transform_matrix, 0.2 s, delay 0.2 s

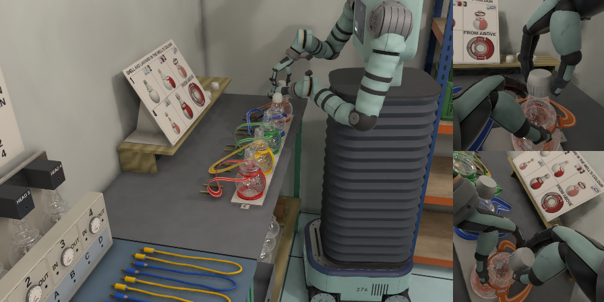R 346 -127 967, -1 0 -100, 97 26 0, 31, tips 11 15 104, 20 60 106, 6 58 105. L 344 -116 916, 2 -77 -64, -100 5 -9, 70, tips 13 2 104, 20 -81 105, 5 -81 105. Base. Camera 397 1649 1596, 9 -88 -47, -100 -8 -5
right matrix: -0.262 0.965 -0.005 0.346 0.965 0.262 0.000 -0.127 0.002 -0.005 -1.000 0.967; gripper: 0.031; thumb: 0.011 0.015 0.104; index: 0.020 0.060 0.106; middle: 0.006 0.058 0.105
left matrix: -0.098 -0.995 0.018 0.344 -0.641 0.049 -0.766 -0.116 0.761 -0.087 -0.643 0.916; gripper: 0.070; thumb: 0.013 0.002 0.104; index: 0.020 -0.081 0.105; middle: 0.005 -0.081 0.105
base: 0.000 0.000 0.000

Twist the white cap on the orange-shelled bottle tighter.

right matrix: -0.262 0.965 -0.005 0.346 0.965 0.262 0.000 -0.127 0.002 -0.005 -1.000 0.969; gripper: 0.050; thumb: 0.012 0.006 0.104; index: 0.020 0.072 0.106; middle: 0.006 0.072 0.105
left matrix: -0.098 -0.995 0.018 0.344 -0.641 0.049 -0.766 -0.116 0.761 -0.087 -0.643 0.918; thumb: 0.013 0.002 0.105
